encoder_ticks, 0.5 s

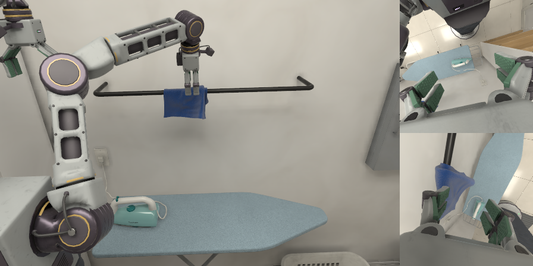R joints 149 -14 113 75 51 89 36, 551 -515 1560, 36 -1 -93, -93 0 -36, 78. L joints 155 4 -99 62 -28 115 -112, 346 -70 1660, 0 0 -100, 0 100 0, 112. Torso joints 504. Camera -396 -526 1825, 89 -1 -45, -3 -100 -2
3747,1893,3330,2906,2630,3060,2457,78,3813,2096,927,2756,1727,3358,770,112,504

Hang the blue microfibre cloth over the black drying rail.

3781,1901,3293,2857,2530,3191,2452,106,3812,2095,926,2754,1726,3359,769,112,504
